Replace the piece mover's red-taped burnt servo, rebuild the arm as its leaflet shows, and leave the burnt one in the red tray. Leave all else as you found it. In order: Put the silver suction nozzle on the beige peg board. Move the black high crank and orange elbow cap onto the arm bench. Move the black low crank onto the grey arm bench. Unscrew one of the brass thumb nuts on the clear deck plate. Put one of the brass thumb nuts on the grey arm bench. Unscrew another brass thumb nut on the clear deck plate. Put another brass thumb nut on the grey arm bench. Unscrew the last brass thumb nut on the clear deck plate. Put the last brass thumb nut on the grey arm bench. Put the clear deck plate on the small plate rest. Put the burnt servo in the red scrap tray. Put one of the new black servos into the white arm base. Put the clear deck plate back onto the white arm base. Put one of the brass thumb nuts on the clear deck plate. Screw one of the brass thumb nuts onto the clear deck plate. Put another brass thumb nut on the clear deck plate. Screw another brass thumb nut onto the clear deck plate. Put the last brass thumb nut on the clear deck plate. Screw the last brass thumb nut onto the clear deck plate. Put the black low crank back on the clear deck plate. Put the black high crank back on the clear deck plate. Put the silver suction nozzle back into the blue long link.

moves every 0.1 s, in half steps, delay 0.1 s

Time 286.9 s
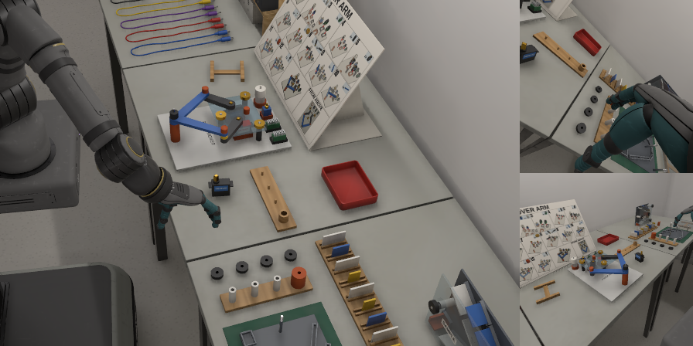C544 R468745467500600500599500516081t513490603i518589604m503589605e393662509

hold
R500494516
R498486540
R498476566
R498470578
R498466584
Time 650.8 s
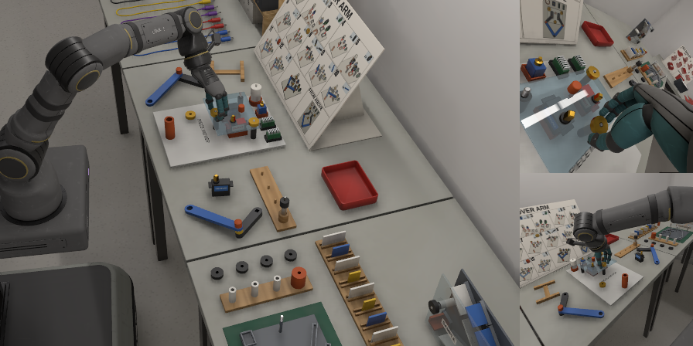C544 R477765572500600500556500417027t513520605i518559605m504559605e410705533

Rt500504500i500495500m500495500
Rt500499500i500495500m500495500
Rt500499500i500501500m500495500
Ri500501500m500495500
Rt500506499i500496499m500499499
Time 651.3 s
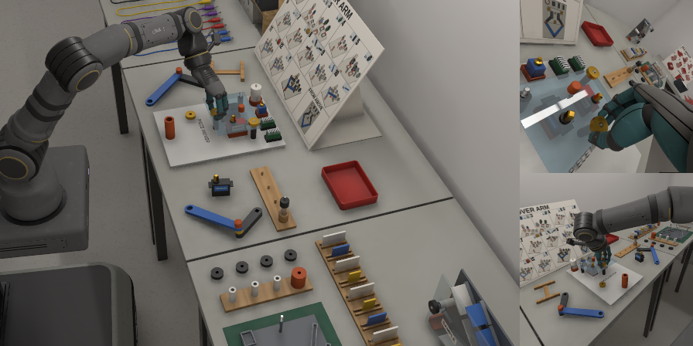C544 R477765572501600500556500417022t513520605i518557606m504553606e410705532

Rt501512497i500492498m500498498
Rt500509498i500493498
Rt501509498m500497499
Rt501510497i499492498m500496498
Rt501511497
Rt501512497i499491498
R500498500500486500500m500496499
R502498498500470500500
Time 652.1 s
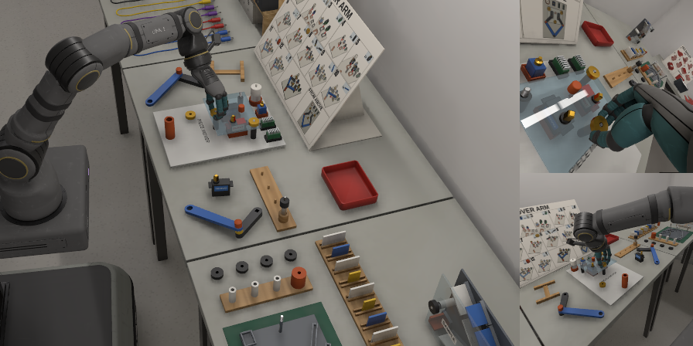C544 R477765572500600500556500417019t513523604i517555605m504553605e410705533

R500498498500452500500t501513497
R500498498500440500500i500490497e458474470
R500498500500432500500t501514496
R500500500500430500500
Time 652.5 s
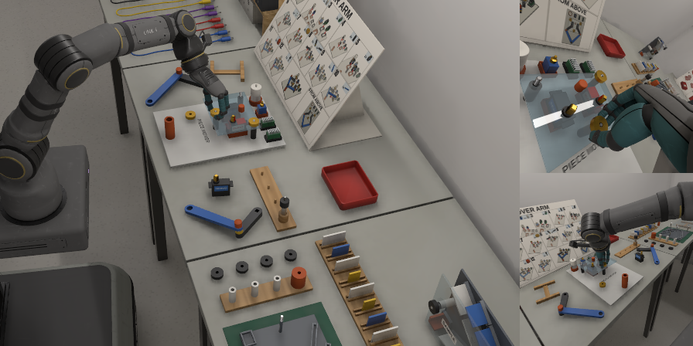C544 R477765572500600500574500433019t513523605i518555605m503553605e406703530

R500498500500428500500
R500498500500428500500t501514496
R500498500500428500500i499489497
R500498500500428500500m500496498
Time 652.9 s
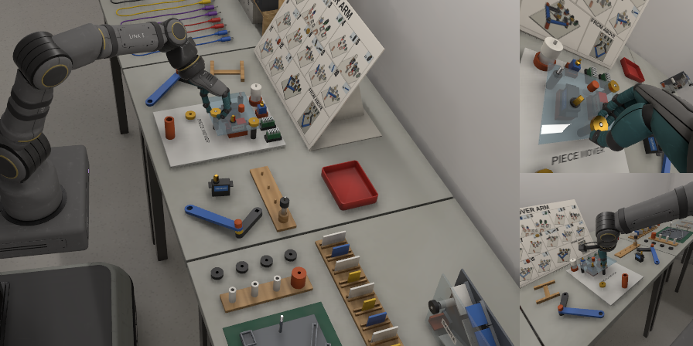C544 R476765572500600500594500465018t513523604i518555605m503553605e397699526

R500500500500428498500t501515495e456488488
R500500500500428500500i500488496
R500500500500428500500m501495498
R500500500500428500500
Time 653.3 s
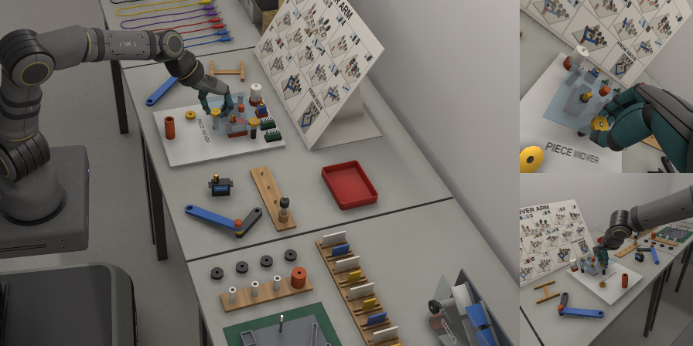C544 R476765572500600500600500507018t513524604i518555606m503553605e390696523

R500498500500428500500
R500498500500428500500
R500498500500428500500e556546394
R500498500500428500500
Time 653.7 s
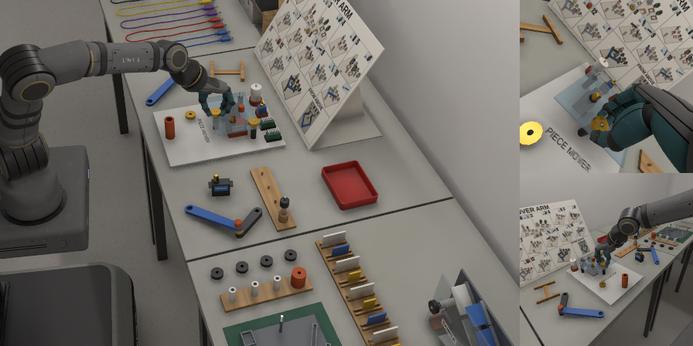C544 R476765572500600500590500544018t513524604i519555605m504553605e394700511

R500498500500428500500
R500498500500428500500t501513497i499489497m500495499
R500498500502428500500t501510498i499491498m500497499
R500500500502428500500
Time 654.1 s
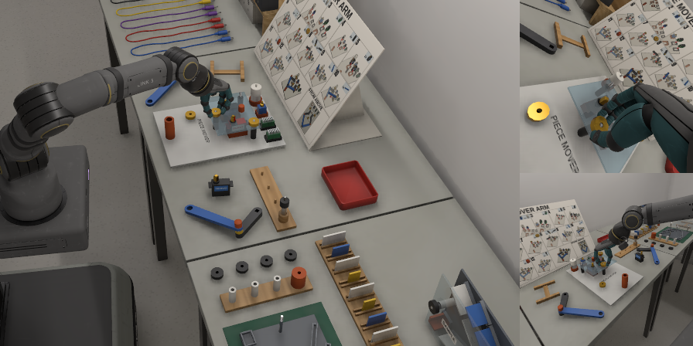C544 R476765572500600500571500571018t512523604i519555605m503553605e402707500

R500500500500426500500
R500500500500428500500i499492497
R500500500500426500500
R498500498500428500500
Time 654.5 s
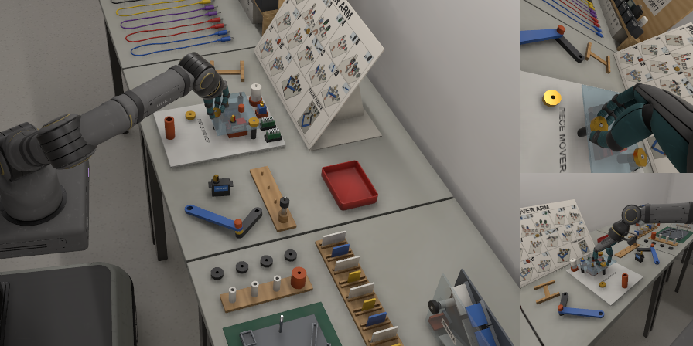C544 R476765572500600500539500592019t512522605i518555605m503553605e412719493

R498500498500428500500
R498500498500428500500e556558522
R498500498500428500500
R498500500500428500500
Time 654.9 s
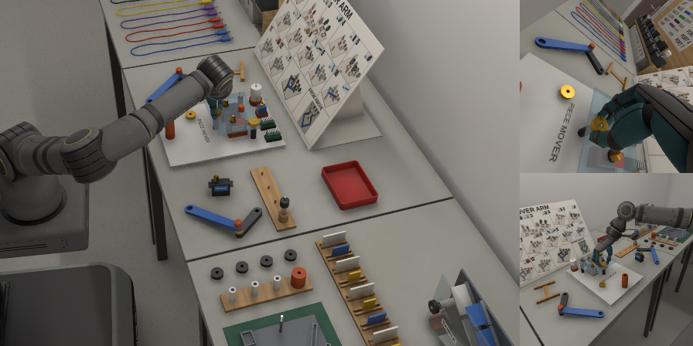C544 R476765572500600500497500600019t513523605i518555605m503553605e423731494

R500500500500432500500
R500498500500438500500t501512497i499491498
R500498500500454500500t501511497
hold
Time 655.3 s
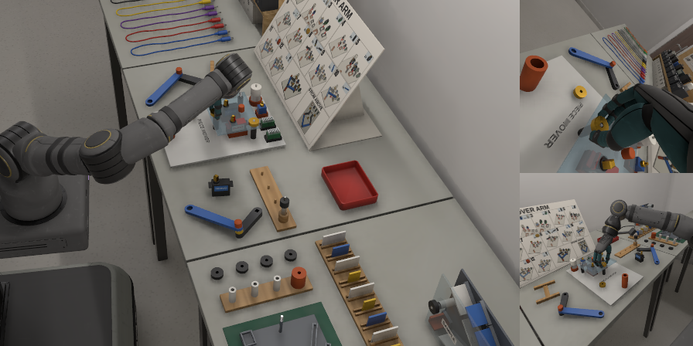C544 R476765572500600501467500594019t513523605i518555605m503553605e428735500

Rt501512497
Rt500511497
hold
hold
Rt500507498i500495498m500498499
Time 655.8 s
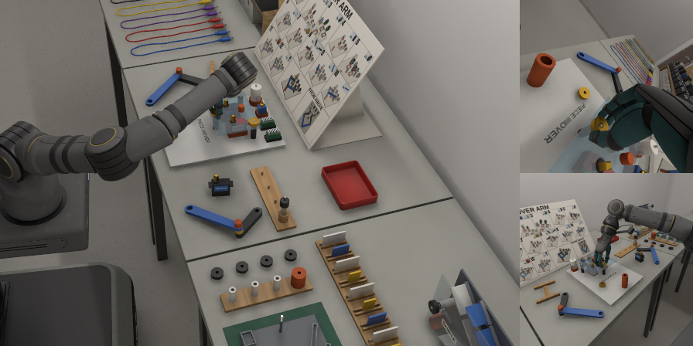C544 R476765572500600500459500591019t513522605i518555605m503553605e430736503

Rt500501500i500499500m500499500
Rt500499500i500501500m500501500
Rt500499500i500502500m500502500
Rt500498500i500502500m500503500
Rt500498500i500503500m500503500
R500500500t500493500i500507500m500508500
Rt500495500m500508500
hold
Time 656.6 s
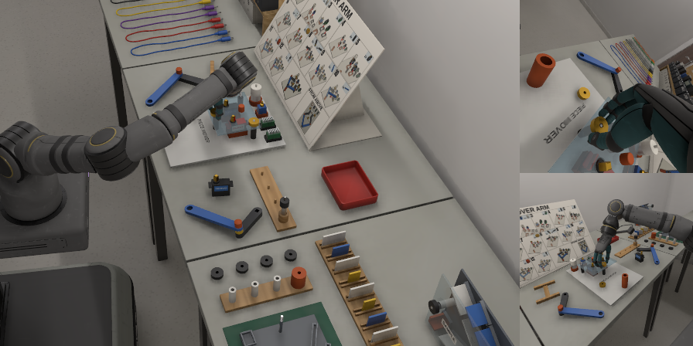C544 R476765572500600500459500591027t513519605i518559606m503558605e430736503

hold
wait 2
R500496500
R500488500
R500482500500506500500
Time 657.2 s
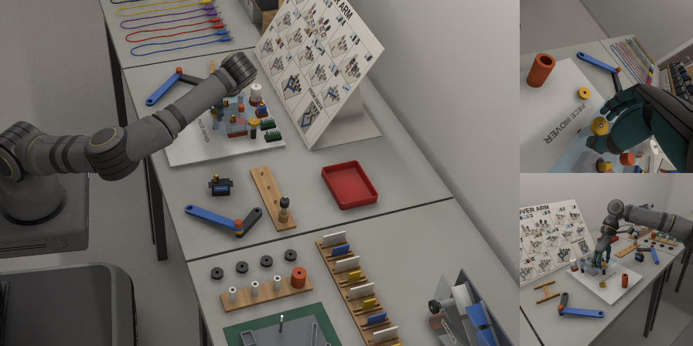C544 R476765572500600500459500591036t513515605i518564606m503564605e430736503

R498480500500520500500
R498482498500542500500
R500488498500564500500e462472452
R502492498500584500500
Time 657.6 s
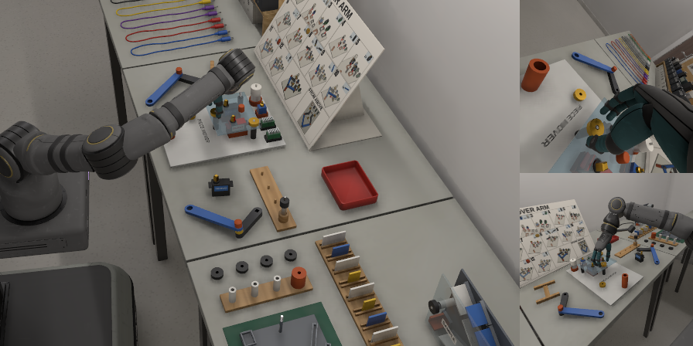C544 R476763572500600500467500594036t513515605i518564606m503564605e428734501

R502496500500594500500
R502498500502600500500
R500500500502600500500
R502500500502600500500e418414500
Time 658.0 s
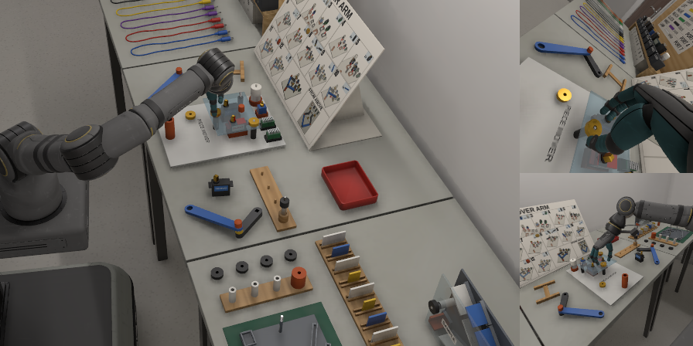C544 R476762572501600499512501599036t513515605i518564606m503564605e419727494

R500500500502600500500
R502500500502600500500
R500500498502600500500
R502500498502600500500
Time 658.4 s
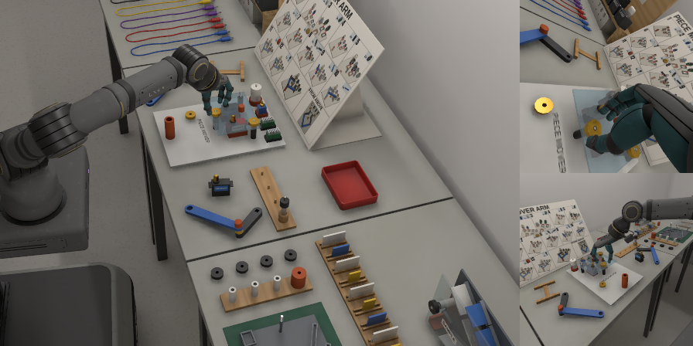C544 R476762573500600500561500579036t513515605i518564606m503564605e406713496

R502500498502602500500
R502502500500602500500e424436634
R502502500500602500500
R502498500500602498500
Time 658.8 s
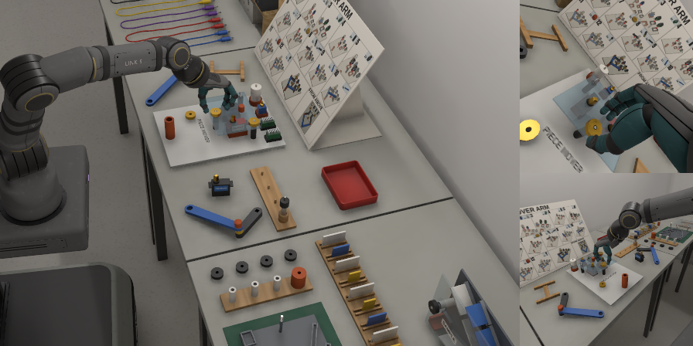C544 R477762572499600500595501531036t513515605i518564606m503564605e391697518

R502494498500602498500
R502492498500602496500
R502494498500602498500
R502498498500602498500
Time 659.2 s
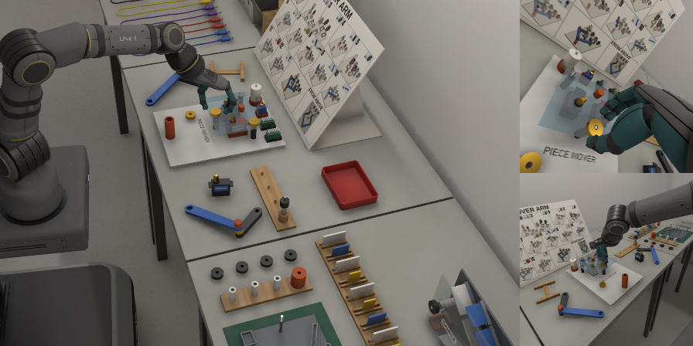C544 R477762572499600500599501485036t513515605i518564606m503564605e391697525

R502502498500602498500e586536524
R500502498498596500500
R500502498498584500500
R500504498498564500500
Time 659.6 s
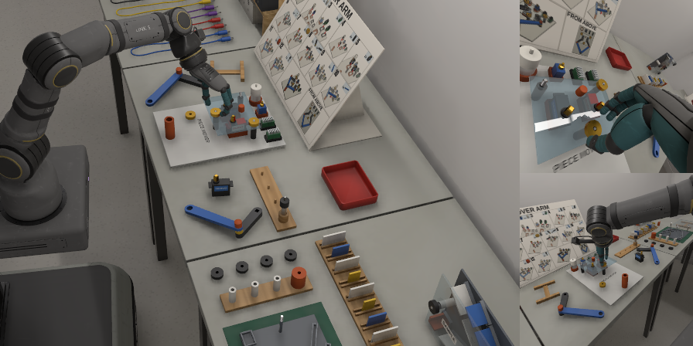C544 R477761572501600501578500437036t513515605i518564606m503564605e403701529

R500510498498540500500
R500516498
R500520500
R500518500500502500500
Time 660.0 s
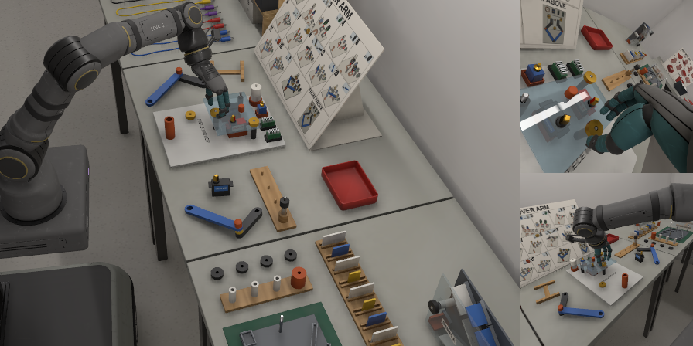C544 R477763572501600500557500418036t513515605i518564606m503564605e410705533

hold
hold
hold
hold
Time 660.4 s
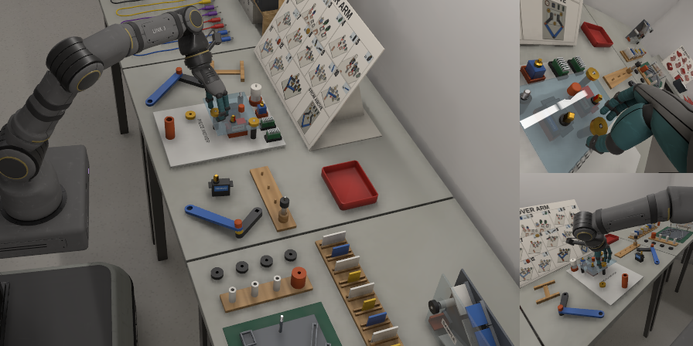C544 R477765572501600500556499417036t513515605i518564606m503564605e410706533

Rt500507500i500495500m500495500
Ri500494500
Rt500507500i500494500m500495500
Rt500506500i500494500m500495500
Rt500500499i500494500m500495500
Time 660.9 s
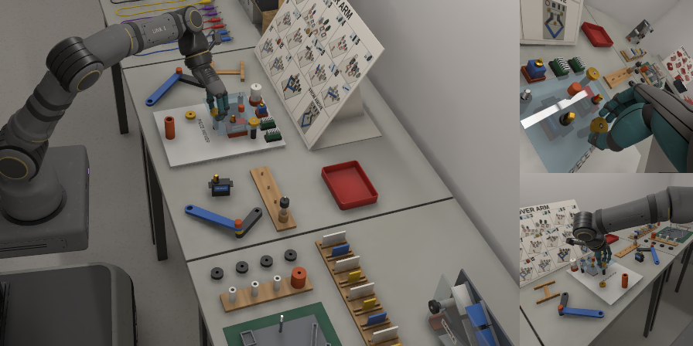C544 R477765572501600500556500417026t513521605i518559606m503559605e410706533

Ri500494500m500495500
Ri500498500m500495500
Rm500495500
Rt500502500i500496499m500499500
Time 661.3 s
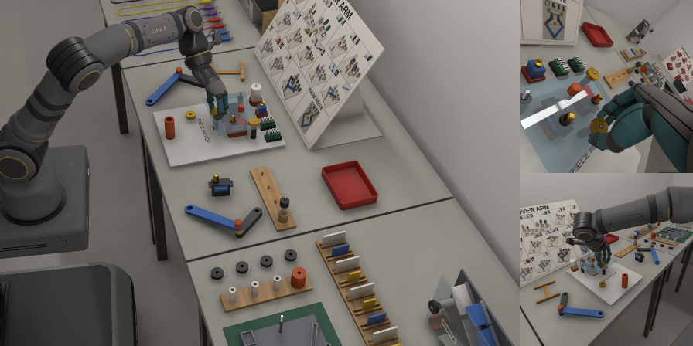C544 R477765572501600500556500417021t513520604i518553606m503554606e410706533

Rt500508499i500492498m500498499
Rt501512498i499490497m501497498
hold
Rt501512497i499490497m501495498
R500500498i500489497m500495498
Rt500512497
R500500498500494500500t500513497
R500498500500480500500
R500498500500462500500
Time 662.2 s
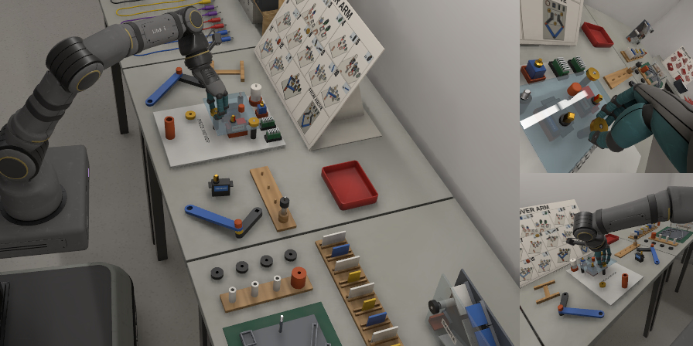C544 R477765572501600500557500418019t513522604i519552606m503553605e410705533

R500498500500446500500t501514496i499489496
R498500500500436500500m500495498e452472468
R498500500500430500500t501515496
R498500500500428500500
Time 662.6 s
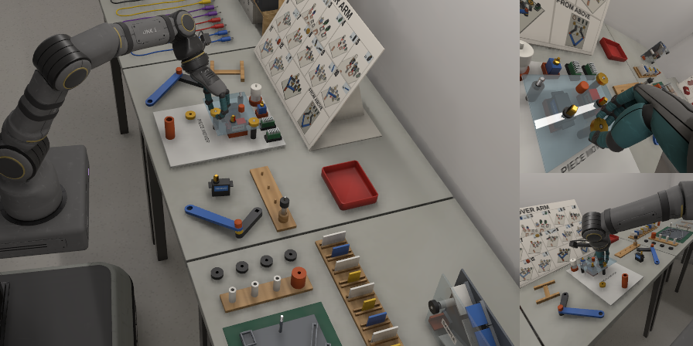C544 R477765572501600500577500436018t513522604i519552606m503553605e405702530

R498500500500428500500t501516496i498487496m501494498
R498500500500428500500
R498500500500428500500
R498500500500428500500i499486495e452486486
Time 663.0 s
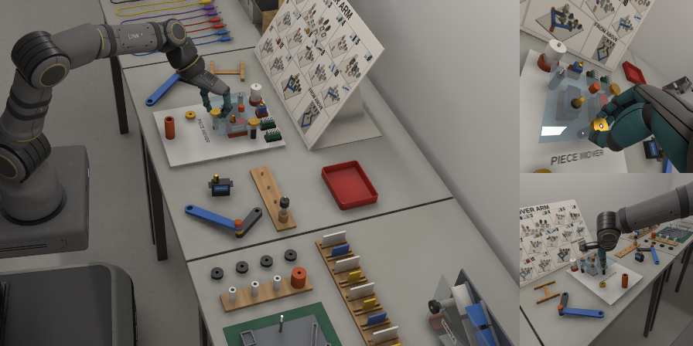C544 R477765573501600500595500469018t514523604i518553606m504553605e397698526

R498500500500428500500
R498500500500428500500
R498500500500428500500e498504454
R498500500500428500500
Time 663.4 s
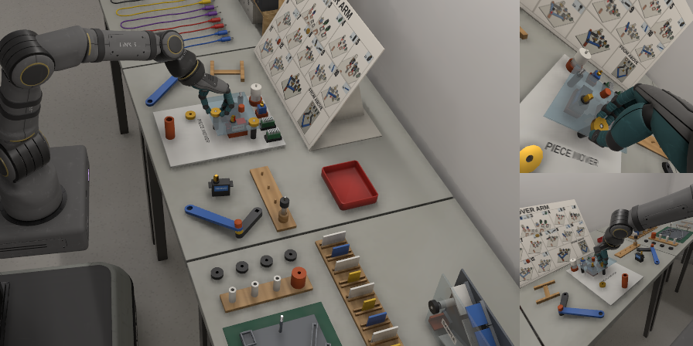C544 R477765573501600500600499507018t514523604i518553606m504554605e390696524

R498500500500428500500
R498500500502428500500
R498500498502426500500
R498500498500426502500
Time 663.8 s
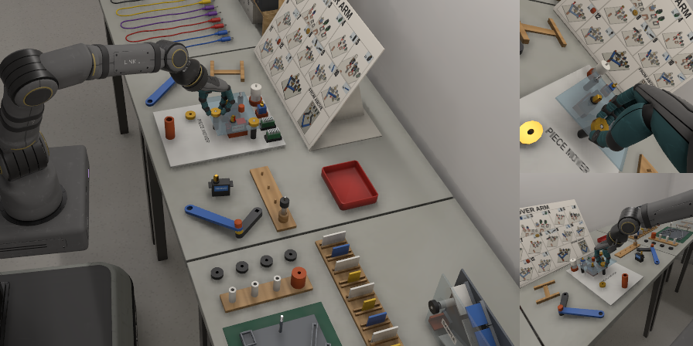C544 R476765573501600500590499544018t513523604i518552606m504554605e394699513

R498500498500426502500
R498500498500428502500
R498500498500428502500
R498500498500428500500
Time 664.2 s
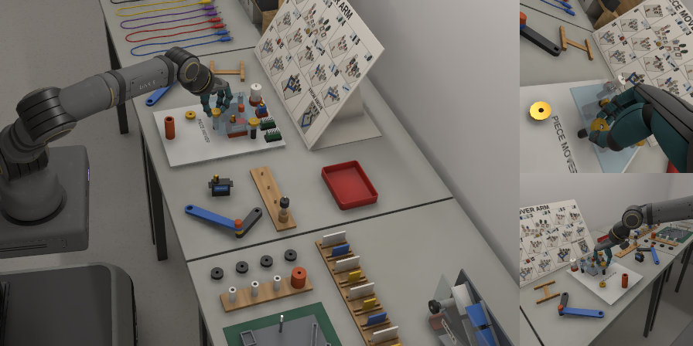C544 R476765573501600500563500577018t513523605i518552606m504554606e406712496

R498500498500428500500
R498502498500428500500
R498502496500428502500
R498500496500428502500
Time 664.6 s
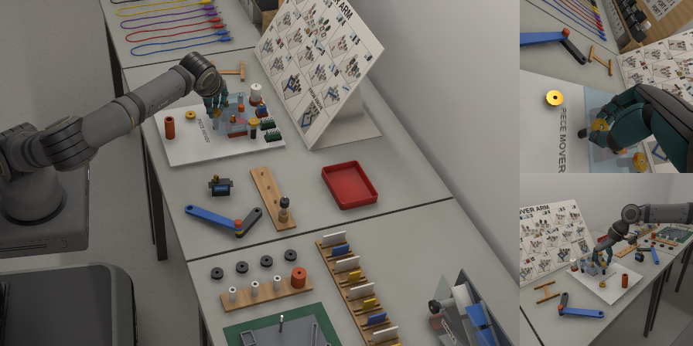C544 R476765573501600500530500595018t513522605i518552606m504554606e415723492

R498500496500428502500e558564516
R498500496500428500500
R498500496500428500500
R498500496500430500500
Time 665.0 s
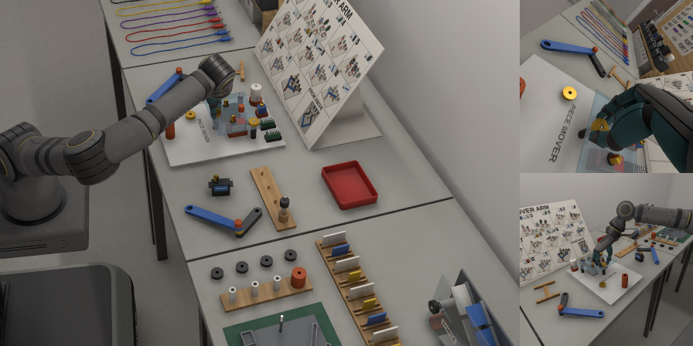C544 R476765572500600500492500600018t513523605i518552606m504554606e423732495

R500500496500434500500
R500500498500444500500
R500500498
hold
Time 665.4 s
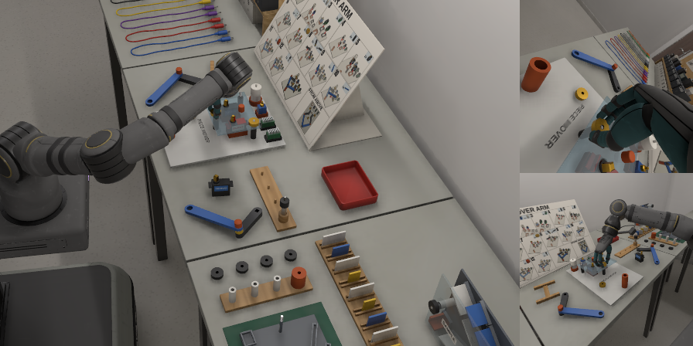C544 R476765572500600500464500593018t513523605i518552606m504554606e428735500

hold
R500500498500498500500
Rt501516495i499488496
hold
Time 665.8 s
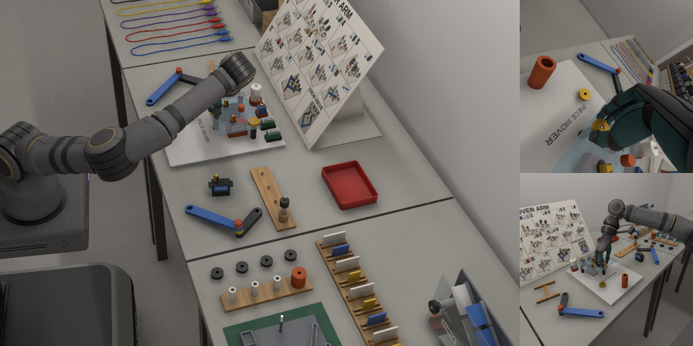C544 R476765572500600501459500591018t513523605i518552606m504554606e429736502

Rt500510498i499493498m500496499
Rt500502500i500499500m500499500
Rt500499500i500501500m500501500
Rt500499500i500501500m500502500
Rt500498500i500502500m500502500
Rt500497500i500502500m500502500
Rt500493500i500510499m500507499
Ri500510499m500508499
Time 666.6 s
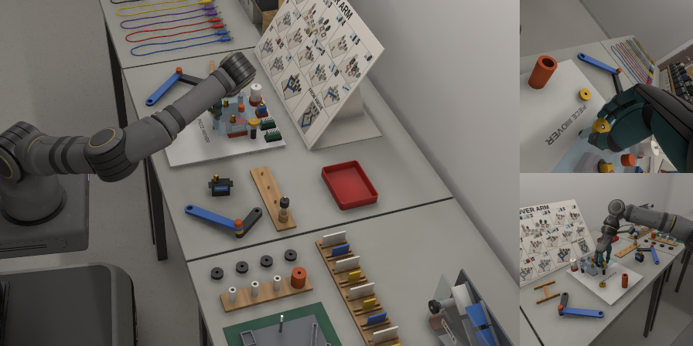C544 R476765572500600500459500591024t513519605i518555606m503557606e429736502

Rt500496499i500508499m500506499
Rt500499500i500503500m500503500
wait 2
R500496500
R502488502
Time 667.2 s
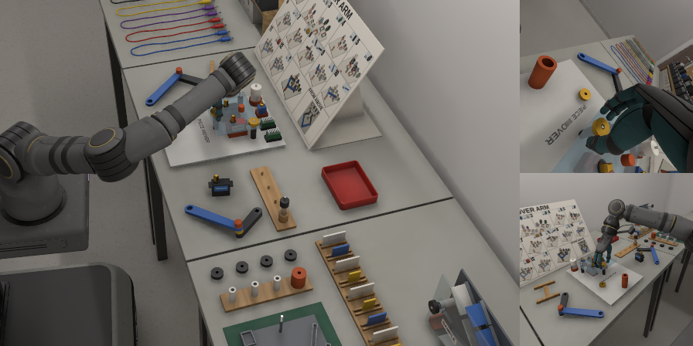C544 R476765572500600500459500591037t513515605i518564606m503564605e429736502

R502480502500506500500
R502478502500520500500
R502480500500542500500
R502486498500566500500e462472452
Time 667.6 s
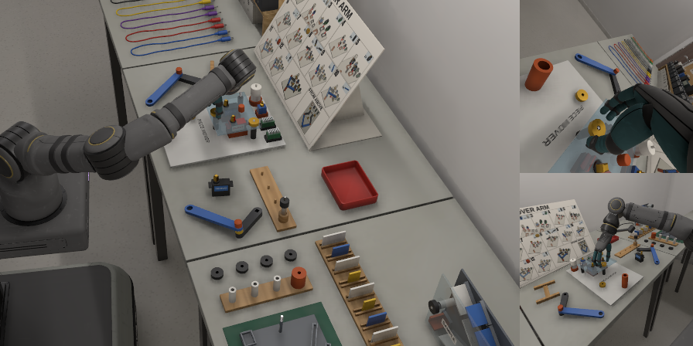C544 R476763572500600500462500592037t513515605i518564606m503564605e429735502

R502492498500584500500
R500498498500594500500
R500500500502598500500
R500500500502600500500
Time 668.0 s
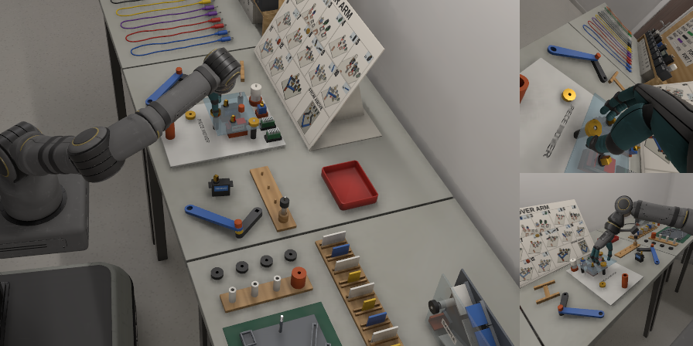C544 R476761572500600500499500600037t513515605i518564606m503564605e422730495

R500500500502600500500
R500500500502600500500e414404524
R502502500502600500500
R502502498502600500500
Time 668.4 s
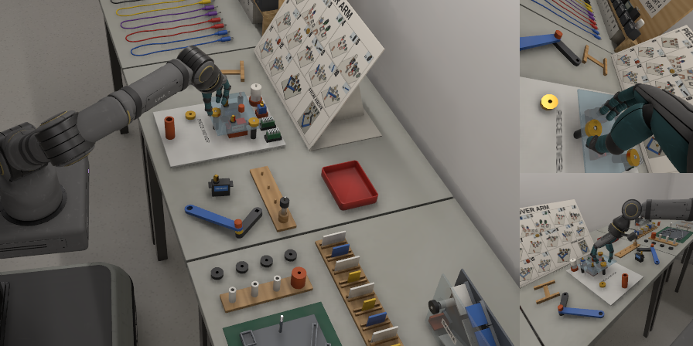C544 R476761572500600500550500587037t513515605i518564606m503564605e410716494

R502502498502602500500
R502500498500602500500
R500500500500602500500
R502500500500600500500e440456628
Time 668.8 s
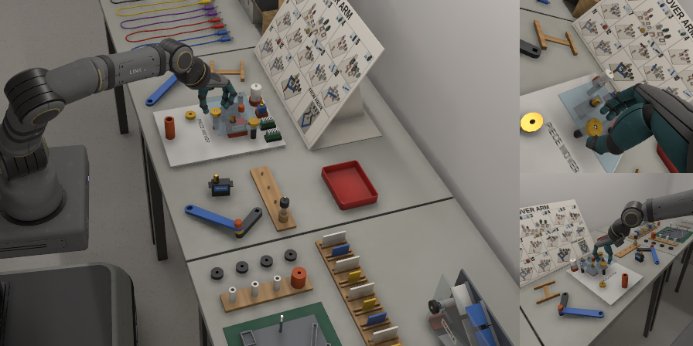C544 R476762572500600500587500549037t513515605i518564606m503564605e396701507

R502498500500600498500
R502494500500602498500
R502494498500602496500
R502494498500602498500
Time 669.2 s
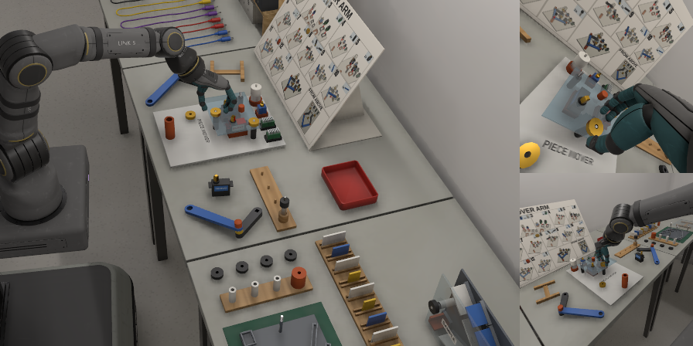C544 R476762572499600500600501499037t513515605i518564606m503564605e390696524

R502498496500602498500
R502500496500602498500e588536524
R500502498498596498500
R500502498498584500500
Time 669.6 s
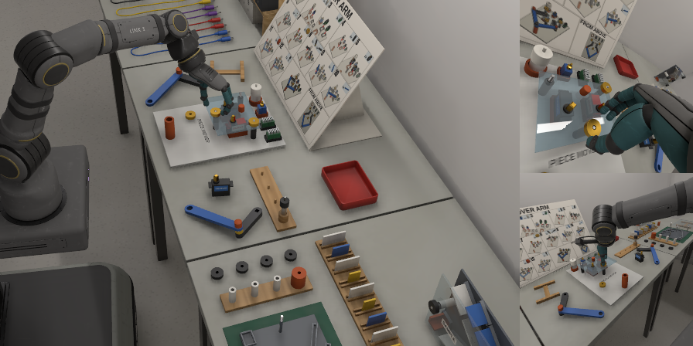C544 R477761572500600501585501448037t513515605i518564606m503564605e399699527

R500504500498566500500
R500512500
R500518498
R500520498
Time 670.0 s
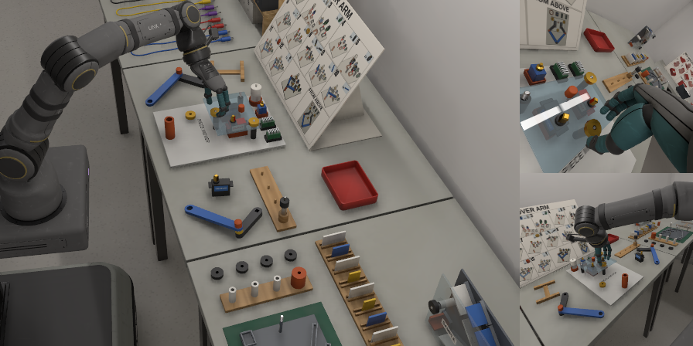C544 R477762572500600500559500419037t513515605i518564606m503564605e409705532

R500518498500502500500
hold
hold
hold
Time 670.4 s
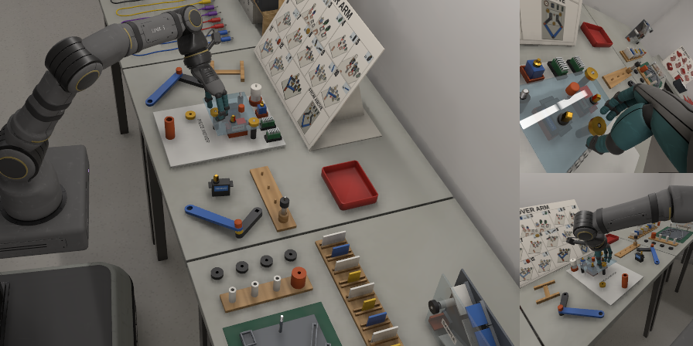C544 R477765572501600500556500417037t513515605i518564606m503564605e410705532

hold
Rt500503500i500498500m500498500
Rt500506500i500494500m500495500
Rt500506500
Rt500506500i500494500m500495500
